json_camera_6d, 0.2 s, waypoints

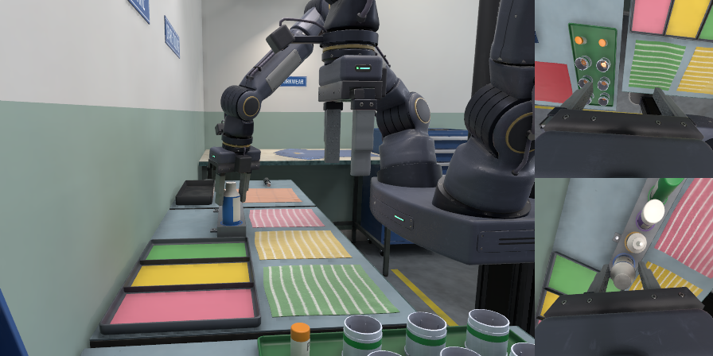R -86 47 931, -13 94 32, 81 -9 59, 51. L 99 -24 506, 0 99 16, -11 -16 98, 110. Base. Camera 291, 0 -99 -16
{"right": {"position": [-0.086, 0.047, 0.931], "rotation": [-0.580, -0.333, 0.744, 0.805, -0.093, 0.586], "gripper": 0.051}, "left": {"position": [0.099, -0.024, 0.506], "rotation": [-0.994, 0.016, -0.106, -0.107, -0.161, 0.981], "gripper": 0.110}, "base": [0.000, 0.000, 0.000]}

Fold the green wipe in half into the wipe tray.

{"right": {"position": [-0.086, -0.001, 0.921], "rotation": [-0.581, -0.337, 0.741, 0.804, -0.097, 0.587], "gripper": 0.051}, "left": {"position": [0.098, -0.025, 0.507], "rotation": [-0.994, 0.015, -0.106, -0.107, -0.161, 0.981], "gripper": 0.110}, "base": [0.000, 0.000, 0.000]}
